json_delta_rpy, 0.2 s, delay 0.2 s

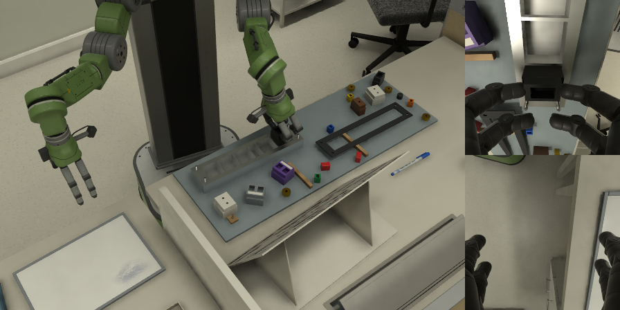R 407 -428 92, 0 0 -100, 97 25 0, 126, tips 18 -74 147, 18 74 147, -18 74 147, -18 -74 147. L 441 148 73, -3 26 -97, -99 -15 -1, 32, tips 18 24 132, 18 -24 132, -18 -16 130, -18 16 130. Base. Camera 1370 -361 1129, -63 24 -74, 37 93 -2

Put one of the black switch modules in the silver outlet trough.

{"left": {"position": {"x": 0.0, "y": -0.4, "z": -4.5}, "grip": 0.13, "index": {"index_x": 0.0, "index_y": 1.1, "index_z": 0.0}}}
